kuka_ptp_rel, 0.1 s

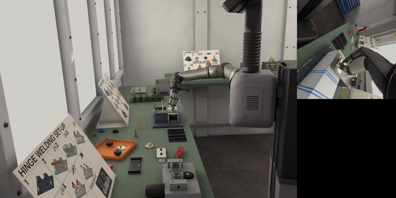R joints 106 79 63 74 -38 -83 -122, 445 -373 940, 26 15 -95, -22 97 10, 0, tips 13 30 104, 13 47 106, 5 37 60, -8 34 53. Torso joints 773. Base. Camera 131 1129 1403, 28 -93 -25, -96 -28 -5

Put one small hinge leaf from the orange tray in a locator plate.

PTP_REL {A1 0.44, A2 0.96, A3 0.08, A4 1.67, A5 -1.44, A6 1.26, A7 -0.27}
